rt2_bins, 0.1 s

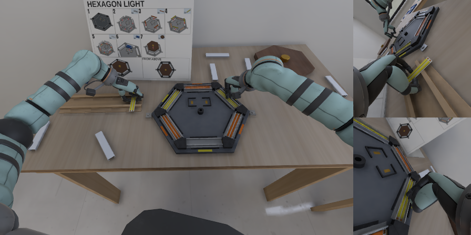R 606 -72 28, 0 0 -100, 85 53 0, 0, tips 18 37 67, 14 41 105, 5 37 62. L 535 288 7, 2 -6 -100, -21 98 -6, 9, tips 15 -24 90, 15 -54 92, 6 -37 62. Base. Head 12 46. Camera 143 18 494, 57 14 -81, 21 -98 -3

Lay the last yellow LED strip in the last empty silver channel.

0 128 128 128 128 128 128 255 128 128 128 128 128 128 128 128 128 128 128 128 128 128 128 240 128 127 128 128 129 128 128 128 128 128 128 128 128 128
